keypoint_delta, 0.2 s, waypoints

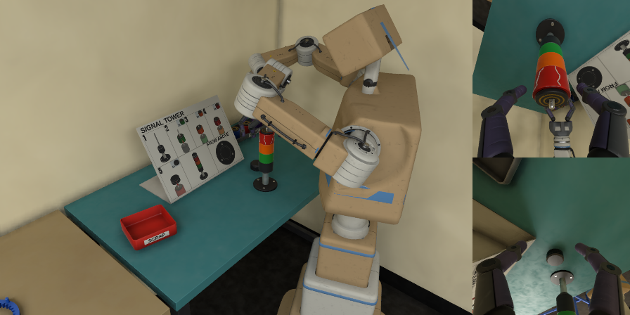R 70 767 1496, -1 99 -16, 100 -1 -8, 77, tips 0 -47 146, 0 47 146. L 105 646 1254, -1 90 43, -100 0 -2, 81, tips 0 49 146, 0 -48 147. Base. Camera 871, -1 51 86, 100 1 0

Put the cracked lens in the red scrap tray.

R505504546486497519482498463i500501500 L500500500496500500505500500t500500500i500500500 B500500500
